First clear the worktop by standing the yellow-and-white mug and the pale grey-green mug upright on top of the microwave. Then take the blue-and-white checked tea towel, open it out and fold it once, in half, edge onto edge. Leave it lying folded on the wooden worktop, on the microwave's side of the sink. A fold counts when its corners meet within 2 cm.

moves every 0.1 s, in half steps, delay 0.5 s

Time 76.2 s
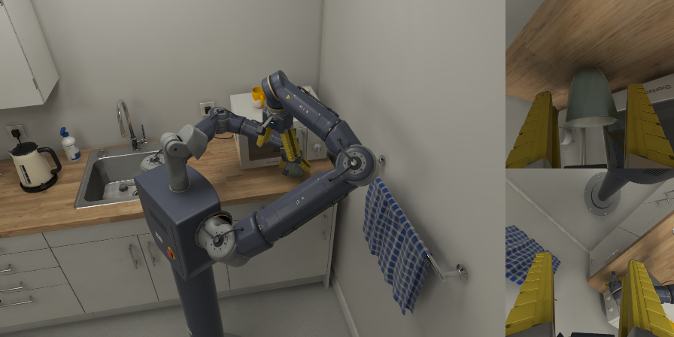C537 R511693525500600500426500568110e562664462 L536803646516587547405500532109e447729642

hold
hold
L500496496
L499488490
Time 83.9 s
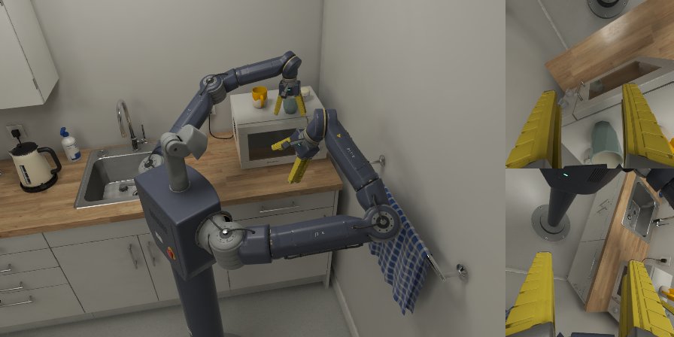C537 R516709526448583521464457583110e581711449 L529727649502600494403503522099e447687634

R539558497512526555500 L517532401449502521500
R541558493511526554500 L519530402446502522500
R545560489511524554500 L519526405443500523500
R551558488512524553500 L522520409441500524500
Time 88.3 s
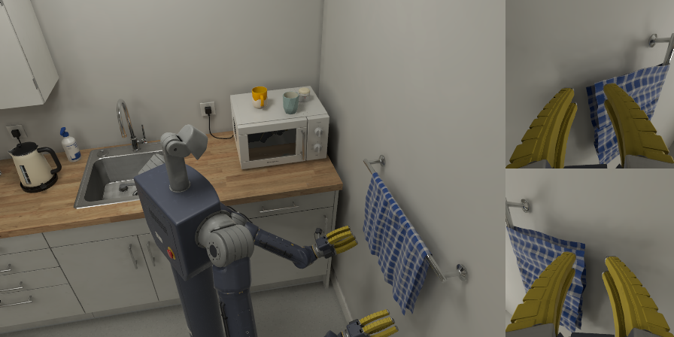C537 R606823445589457515542590507048e480823397 L590821545589456512457410494048e460815560

R521480512e518502505 L525482493
R534470522e524504514 L542468487502498501500e541472489
R538464526501500503500e527508522 L550460485e552460490
R537458523e525508521 L549454487e549458495
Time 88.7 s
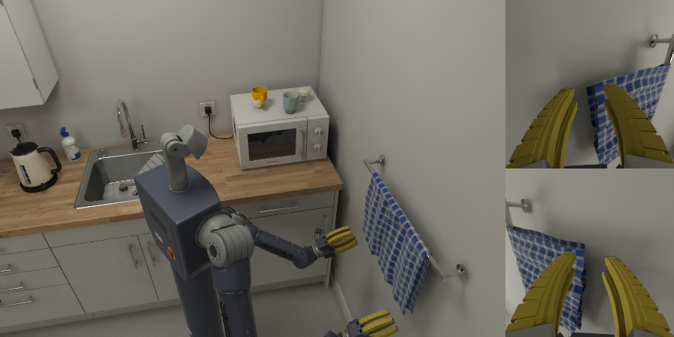C537 R606823445589457515542590507048e480823397 L590821545589457513457410494048e460815559

R531456518e520506518 L538456490499498502500e537468500
R519460511e511504513 L522460494e514486503
R509464505e503502506 L512464495
R502478501e499500502 L502478501e499498513
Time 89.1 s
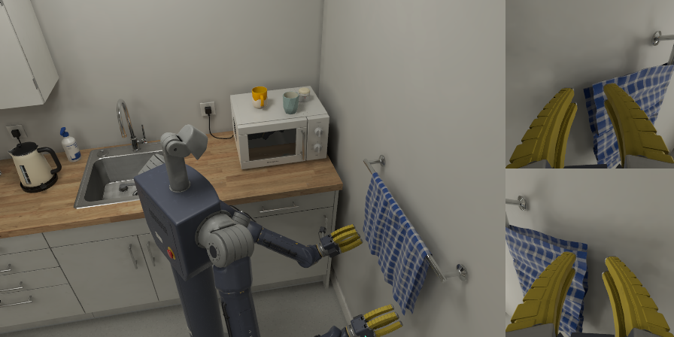C537 R611819448589457514542590507048e484823399 L596816543589457513457410493048e465812558

Le508488518
L500500500e513482521
Le517478523
R501500498500500500460 L501500503500500500490e518478522
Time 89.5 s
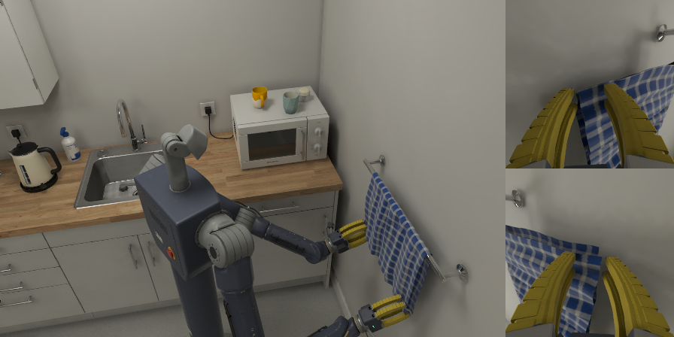C537 R616811451590458514541591507048e488825403 L603808541589457514458410493048e472805557

R501498498500500500490 L502500501500500500490e509486512
R501500498500500500490 L502498501502500501490
R502504501500500500490 L503504499
R503510502500500500490 L504510500500500500500
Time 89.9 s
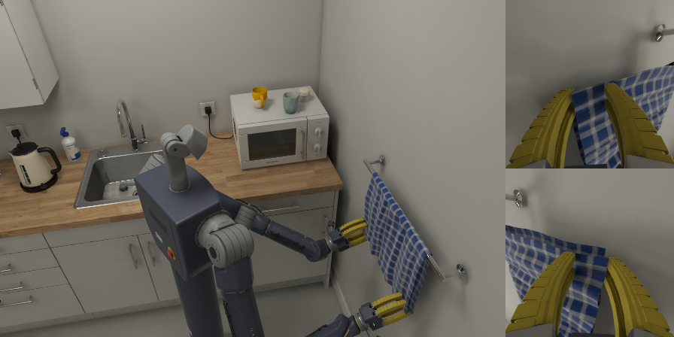C537 R617808451590458514541591507048e487825403 L603806541589457514458409493048e473804561

R508514502500500500467 L509516500500500500490
R509516500 L508518502500500500490
R508518502 L509518500500500500490
R506518501 L507516499500500500490
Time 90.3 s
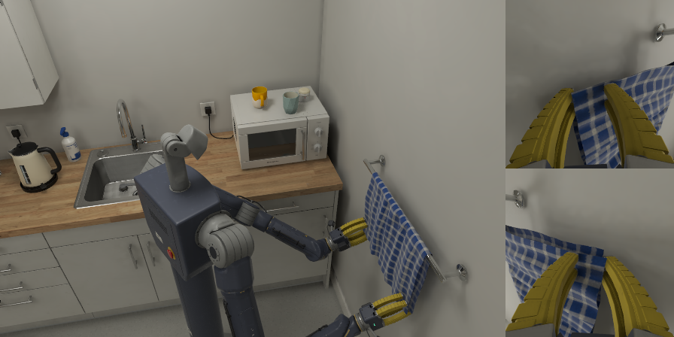C537 R617808451590458514541591507039e487825403 L604806542590458514458409493047e476801563

R506512501 L506510501500500500490
L502504501500500500490
L502502501499500502490
L500502500499500502491
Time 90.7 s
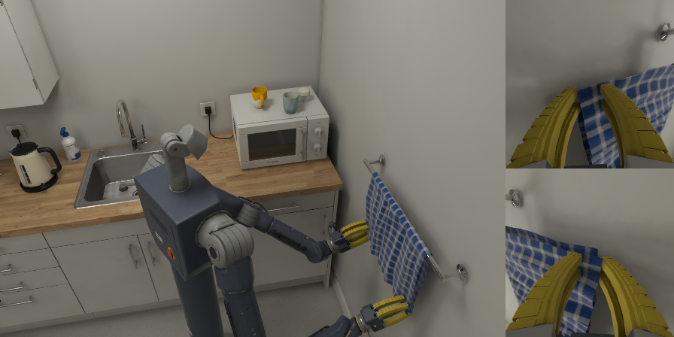C537 R618811451590458514541591507021e489825403 L605809542589457514458410493032e477800560

L500500500500500500493
hold
hold
hold
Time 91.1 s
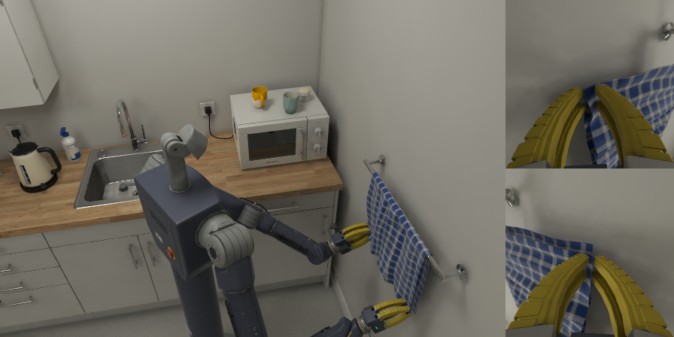C537 R619813452590458514541591507004e491825404 L606811542589457513458410493019e479798557

hold
hold
hold
hold
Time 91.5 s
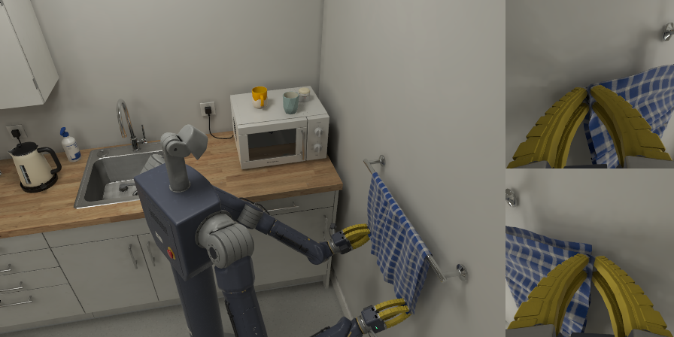C537 R619813452590458514541591507004e491825404 L606811542589457514458409493004e479798557

hold
hold
hold
hold
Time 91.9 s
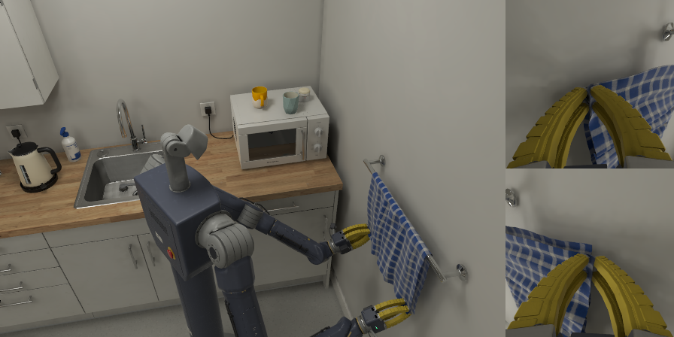C537 R619813452590458514541591507004e491825404 L606811542589457514458409493004e479798557

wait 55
R500500500500500500505 L500500500500500500506
hold
hold
hold
hold
hold
hold
hold
hold
hold
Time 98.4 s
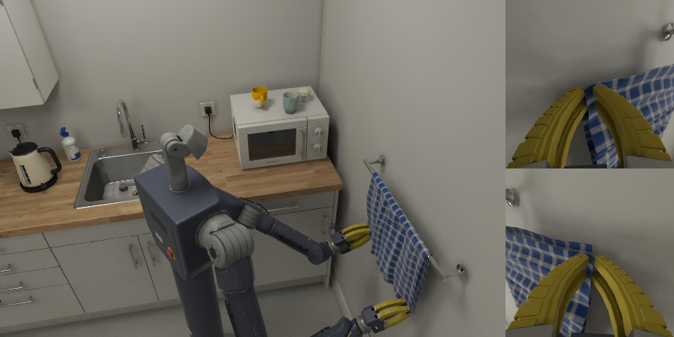C537 R619813452590458514541591507004e491825404 L606811542589457514458409493011e479798557

R500500500500500500494 L500500500500500500494
R500500500500500500494 L500500500500500500494
R500500500500500500494 L500500500500500500494
hold
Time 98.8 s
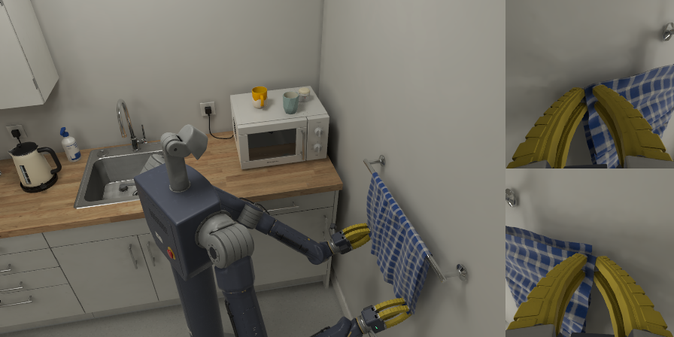C537 R619813452590458514541591507011e491825404 L606811542589457514458409493011e479798557

hold
hold
hold
hold
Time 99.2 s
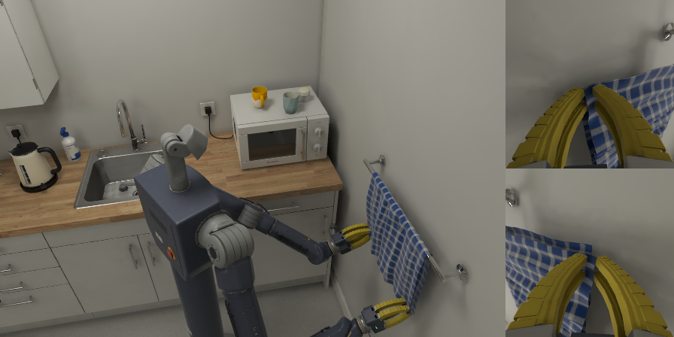C537 R619813452590458514541591507011e491825404 L606811542589457514458409493011e479798557

hold
hold
hold
hold
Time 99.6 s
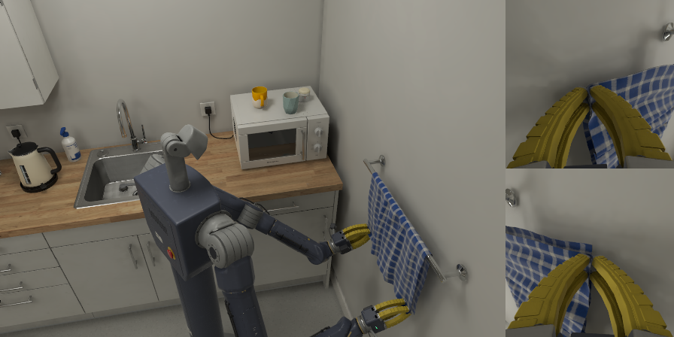C537 R619813452590458514541591507001e491825404 L606811542589457514458409493002e479798557

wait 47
R498498499500500500540 L497498501500500500540
R496494500500500500540 L497494501500498500540
R496488500500502500540 L496488500500498500540
R494484499501502498538 L495484497500500500540
R494482499 L494484499500500500540
R493482501 L492484498500500500534
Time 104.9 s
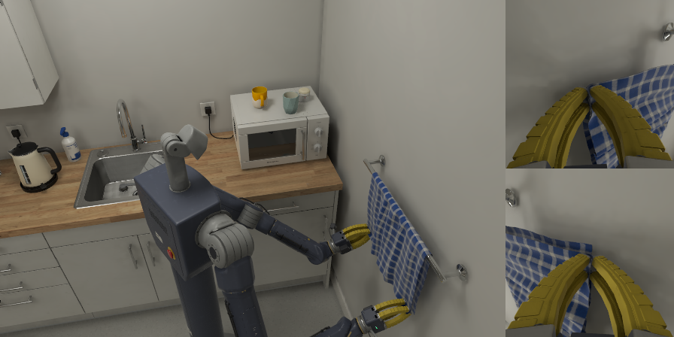C537 R619813452590458514541591507001e491825404 L606811542589457514458410493002e479798557

R493482501 L492482498
R495482501e497498494 L494482499
R496484502e499498495 L497486498
R497486505e498500499 L498488499
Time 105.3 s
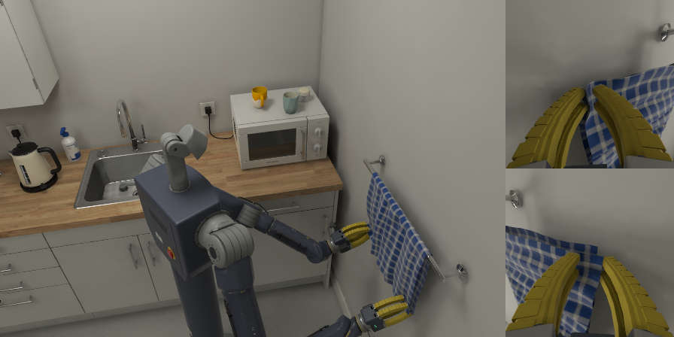C537 R618810451590458513542591507041e489825404 L605808542589458514458409493018e477800560

R498490503e496502502 L498492499
Re497500501
R500500500
R499500502498500499460 L500500500500500500460
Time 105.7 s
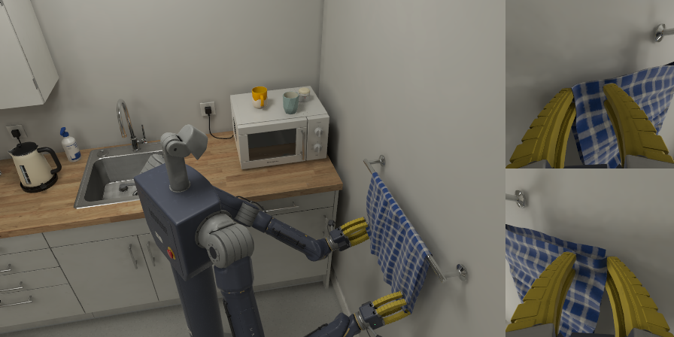C537 R617807452590458513542591507047e487825404 L604804541590458514458409493046e475801563

R500500500498500499460 L500500500500500500460
R500502500500500500460 L500500500500500500460
L500502500
R500500500500500500462
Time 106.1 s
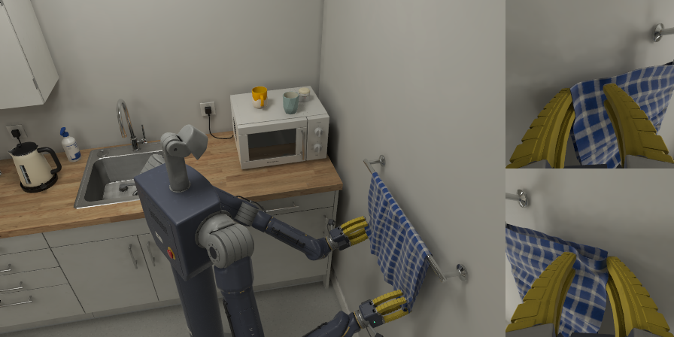C537 R617805452590457513542591507047e487825404 L603803541589458514458409493046e475802564

L501500498500500500460
hold
hold
hold
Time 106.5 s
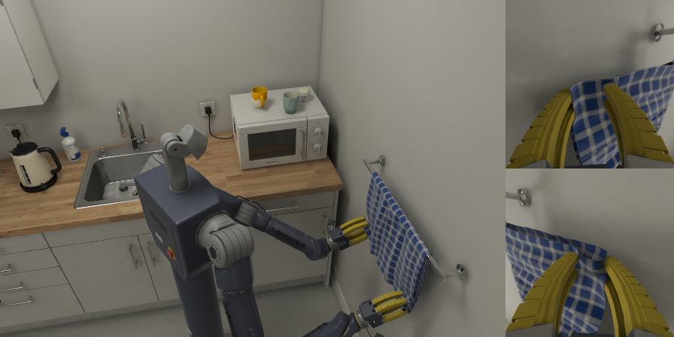C537 R616805452589457514542590506031e487825404 L603803541589458514458409493045e475802564

hold
R502502501
R503506502 L503506502
R504510500 L505512503
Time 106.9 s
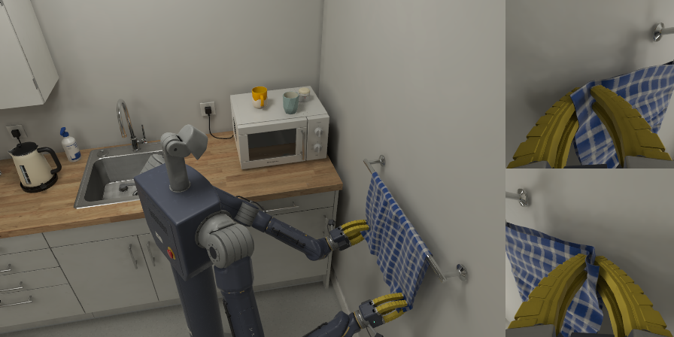C537 R616805452589457514542590506001e487825404 L604803541589458514458409493002e475801564

R507514499 L506514501
R506518501 L506516501
R508520502 L507516499
R506520501 L507514499
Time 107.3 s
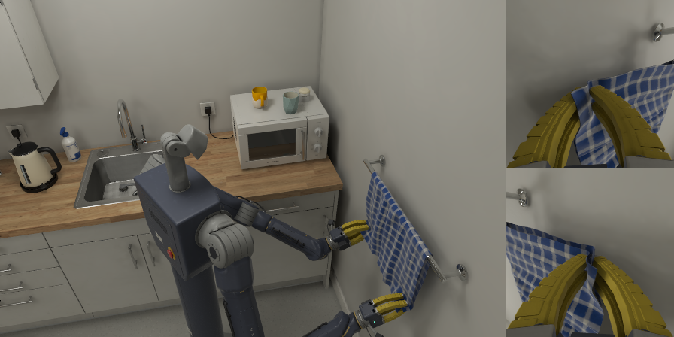C537 R617805452589457514542590506001e487825404 L604803541589458514458409493001e475801564

R504520500 L506512501
hold
hold
hold
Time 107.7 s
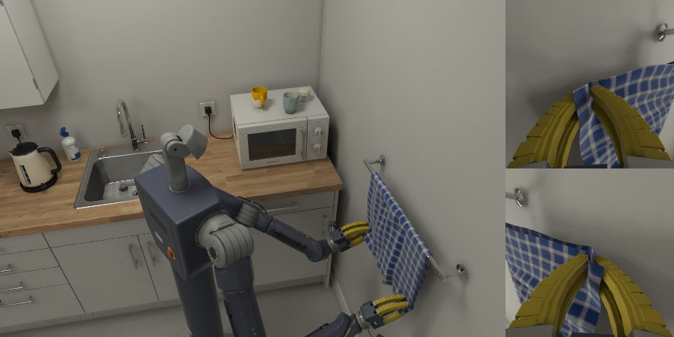C537 R618808453589457514543590506001e489825404 L605807542589458514458409493001e476800561

hold
hold
hold
hold
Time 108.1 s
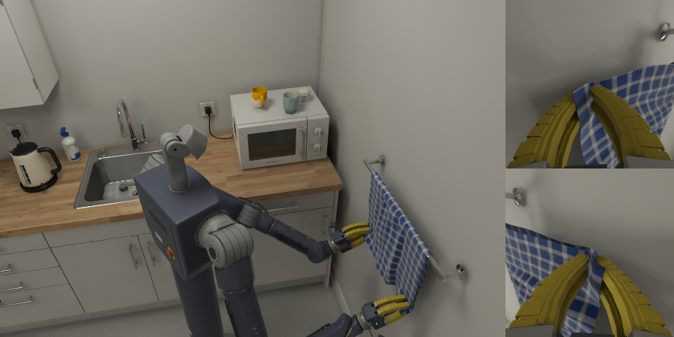C537 R619808453589456514544590506001e491825404 L606808541589457514458410493001e478799559

R502502501500500500500
hold
R500506500
R498508499 L500506500
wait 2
R500500500500500500500
